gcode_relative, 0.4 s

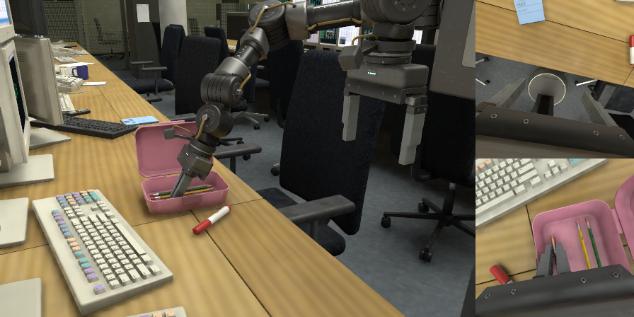R 645 -437 35, 50 -4 -86, -7 -100 0, 8. L 451 4 275, 0 0 -100, 0 -100 0, 110. Camera 883 427 461, -40 -85 -35, -90 43 0

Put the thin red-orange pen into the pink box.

T1 G91 G1 X1.3 Y-0.8 Z-9.4 A0.0 B0.0 C0.0 S22.9
